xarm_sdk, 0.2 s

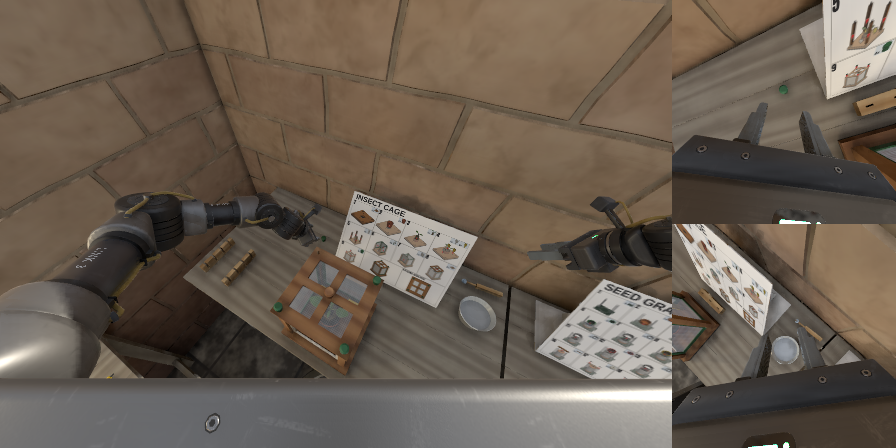R 408 -498 361, 45 21 -87, 42 -91 0, 38. L 620 86 145, 46 -26 -85, -83 -47 -30, 46. Base. Head 0 52. Camera 126 0 830, 62 0 -79, 0 -100 0
right.set_servo_cartesian([408.0, -497.8, 361.5, 179.8, -29.8, 25.1])
right.set_gripper_position(290)
left.set_servo_cartesian([620.0, 86.5, 145.5, -160.6, -25.5, -69.3])
left.set_gripper_position(352)
base.move(0.0, 0.0, 0.0)
head.move(0.0, 51.9)

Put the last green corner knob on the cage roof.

right.set_servo_cartesian([408.1, -497.9, 361.1, 179.8, -29.8, 25.1])
left.set_servo_cartesian([633.4, 79.8, 120.3, -165.3, -33.4, -55.2])
